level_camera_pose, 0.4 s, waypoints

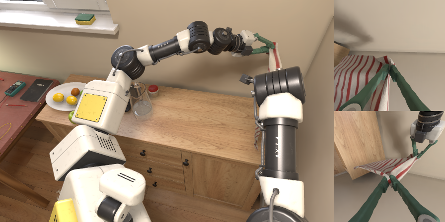R 300 588 548, 28 71 65, 22 -71 67, 1. L 354 598 797, 89 37 26, 41 -91 -10, 2. Camera 1038, -8 77 64, 99 11 0
R575647387528571565522429567001 L589649449589537526541409490002

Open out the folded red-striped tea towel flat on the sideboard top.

R575647387529571565522429567000 L589649449589537527541409490000
